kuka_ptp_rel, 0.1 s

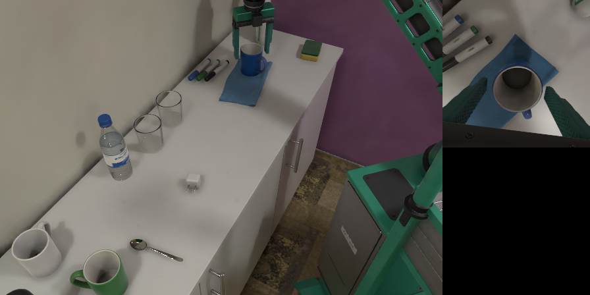R joints -29 46 -2 72 -3 61 29, 904 288 87, 0 0 -100, 2 -100 0, 102. Camera -187 681 850, 66 -16 -74, -26 -96 -2

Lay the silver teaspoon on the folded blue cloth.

PTP_REL {A1 -0.87, A2 -1.55, A3 -0.05, A4 0.25, A5 -0.08, A6 1.09, A7 -0.60}
GRIP(97.6)
